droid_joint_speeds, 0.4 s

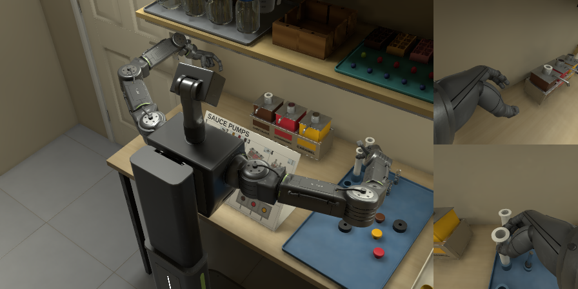R joints 92 80 -108 97 114 -21 29, 559 -345 140, 18 68 -71, 97 -25 0, 19, tips 12 22 104, 21 53 106, 5 53 105, -9 34 54, -18 33 48. L joints 99 65 -97 67 139 -63 -11, 580 358 243, -16 -62 -77, -97 26 0, 49, tips 13 -8 104, 20 -70 106, 5 -70 106, -8 -34 55, -18 -33 50. Torso joints 732. Base. Camera -767 -805 1391, 56 50 -66, 62 -78 -6

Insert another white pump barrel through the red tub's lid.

[0.16, 0.06, 0.06, 0.07, -0.17, -0.20, 0.23, 0.96, 0.000, 0.000, 0.000, 0.000, -0.006, 0.000, 0.000, -0.003, 0.001, 0.000, 0.000, -0.007, 0.001, 0.001, -0.006, 0.00, 0.00, 0.00, 0.00, 0.00, 0.00, 0.00, 0.39, 0.000, 0.000, 0.000, 0.000, 0.000, 0.000, 0.000, 0.000, 0.000, 0.000, 0.000, 0.000, 0.000, 0.000, 0.000, 0.000, 0.000, 0.000, 0.000]
